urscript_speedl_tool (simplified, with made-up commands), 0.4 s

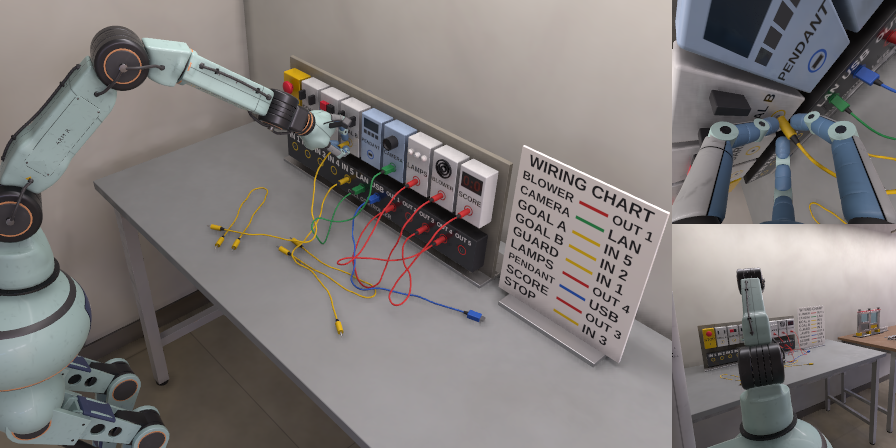R 7 851 1509, 55 64 54, -46 77 -44, 19, tips 0 -15 144, 17 8 145, -17 8 145. Base. Camera 1044, 0 59 81, 100 1 0

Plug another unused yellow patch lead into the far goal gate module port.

speedl(in_tool([-0.006, 0.006, -0.004, 0.18, 0.01, 0.02]), a=5)
rq_move(202)
set_thumb([0.000, -0.006, 0.003])
set_index([0.000, 0.001, 0.003])
set_middle([0.000, 0.000, 0.000])
set_base([0.000, 0.000, 0.000])
